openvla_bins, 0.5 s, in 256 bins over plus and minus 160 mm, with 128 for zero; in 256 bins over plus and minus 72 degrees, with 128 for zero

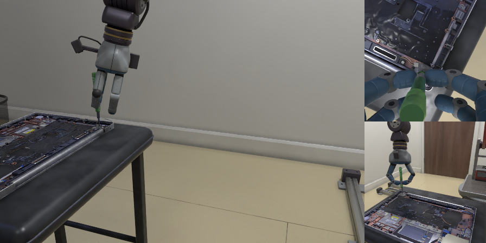R -176 -31 743, -25 92 30, -13 -34 93, 6, tips 18 -15 130, 18 7 130, -18 19 138, -18 -18 137. Camera 751, 0 -94 -34

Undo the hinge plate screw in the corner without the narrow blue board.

130 126 128 130 133 114 0 128 128 128 128 128 128 128 128 128 128 128 128
